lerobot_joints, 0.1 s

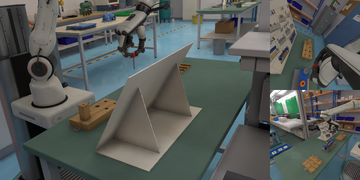R joints -41 12 92 -73 140 96, 425 206 183, 0 -2 -100, -34 -94 1, 2, tips 24 49 154, 26 81 156, 9 64 89, -15 60 80, -31 59 72. Torso joints 375. Base. Camera 1080 -645 465, -57 73 -37, 81 59 -7
{"j1.pos": -41.3, "j2.pos": 11.7, "j3.pos": 92.2, "j4.pos": -72.8, "j5.pos": 140.5, "j6.pos": 96.1, "grip.pos": 1, "thumb_x.pos": 24.1, "thumb_y.pos": 49.3, "thumb_z.pos": 154.0, "index_x.pos": 25.8, "index_y.pos": 80.8, "index_z.pos": 156.0, "middle_x.pos": 9.0, "middle_y.pos": 64.4, "middle_z.pos": 89.2, "ring_x.pos": -14.6, "ring_y.pos": 60.4, "ring_z.pos": 79.6, "little_x.pos": -31.0, "little_y.pos": 59.2, "little_z.pos": 72.5, "t1.pos": 375.0, "forward.pos": 0.0, "left.pos": 0.0, "turn_left.pos": 0.0}

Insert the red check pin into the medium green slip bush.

{"j1.pos": -45.0, "j2.pos": 17.5, "j3.pos": 85.6, "j4.pos": -72.1, "j5.pos": 143.0, "j6.pos": 97.5, "grip.pos": 0, "thumb_x.pos": 25.4, "thumb_y.pos": 57.2, "thumb_z.pos": 150.1, "index_x.pos": 26.9, "index_y.pos": 72.9, "index_z.pos": 152.1, "middle_x.pos": 9.0, "middle_y.pos": 64.5, "middle_z.pos": 89.3, "ring_x.pos": -14.9, "ring_y.pos": 60.9, "ring_z.pos": 79.0, "little_x.pos": -30.2, "little_y.pos": 58.9, "little_z.pos": 73.2, "t1.pos": 375.0, "forward.pos": 0.0, "left.pos": 0.1, "turn_left.pos": 0.0}
